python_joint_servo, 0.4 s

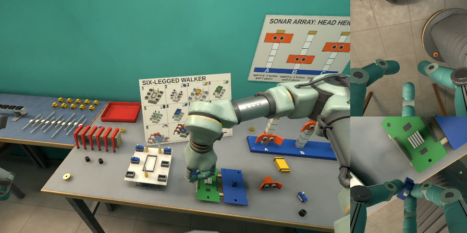R joints 95 39 -101 128 -126 100 55, 399 -158 122, 6 -3 -100, -100 -4 -6, 8, tips 0 -17 146, 7 7 144, -7 7 144. L joints 109 63 -83 129 -114 129 -67, 348 287 282, 0 0 -100, 0 -100 0, 30, tips 0 23 147, 20 -11 147, -20 -11 147. Torso joints 355. Base. Head -13 38. Camera 110 -19 603, 76 -18 -62, -23 -97 0
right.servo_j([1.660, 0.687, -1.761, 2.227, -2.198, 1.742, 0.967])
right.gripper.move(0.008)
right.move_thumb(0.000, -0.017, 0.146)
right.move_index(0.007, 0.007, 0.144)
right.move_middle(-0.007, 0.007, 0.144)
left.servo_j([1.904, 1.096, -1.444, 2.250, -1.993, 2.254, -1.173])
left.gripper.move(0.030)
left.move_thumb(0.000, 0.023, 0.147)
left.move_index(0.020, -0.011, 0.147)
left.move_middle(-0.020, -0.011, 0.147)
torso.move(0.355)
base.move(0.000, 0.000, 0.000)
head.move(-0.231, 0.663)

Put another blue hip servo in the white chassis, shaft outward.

right.servo_j([1.641, 0.399, -1.652, 1.981, -2.209, 1.846, 1.329])
right.gripper.move(0.000)
right.move_thumb(0.000, -0.007, 0.142)
right.move_index(0.001, 0.001, 0.140)
right.move_middle(-0.002, 0.001, 0.140)
left.servo_j([1.904, 1.096, -1.443, 2.251, -1.992, 2.253, -1.172])
left.move_index(0.020, -0.012, 0.147)
left.move_middle(-0.020, -0.012, 0.147)
head.move(-0.233, 0.663)
